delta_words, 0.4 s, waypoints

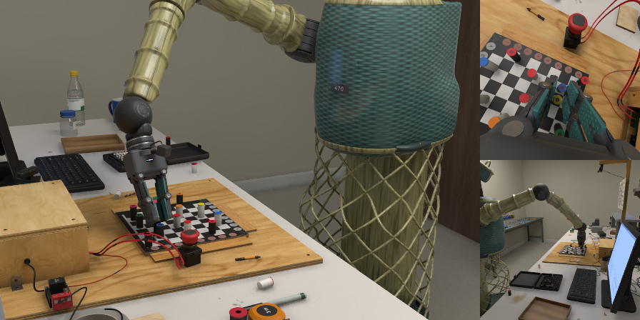R -175 503 1255, 27 87 -41, -84 0 -55, 21. Camera 562, 0 29 96, 100 -1 0

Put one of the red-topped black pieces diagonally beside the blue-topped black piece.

R up 9 tipaway 0
